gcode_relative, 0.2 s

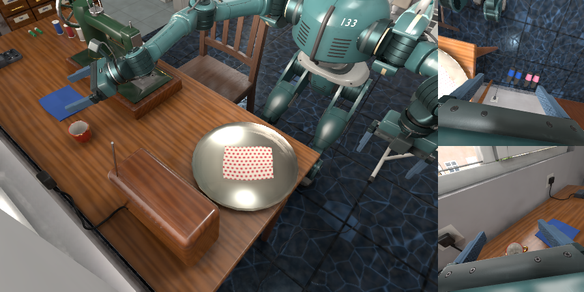R 798 -398 942, 77 -55 -32, -57 -82 3, 110. L 426 342 915, 0 0 -100, 0 100 0, 110. Camera 984 277 1467, -47 -38 -80, -65 76 1

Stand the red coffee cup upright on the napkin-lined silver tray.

T1 G91 G1 X0.8 Y0.3 Z0.9 A0.9 B-0.2 C0.2 S109.7
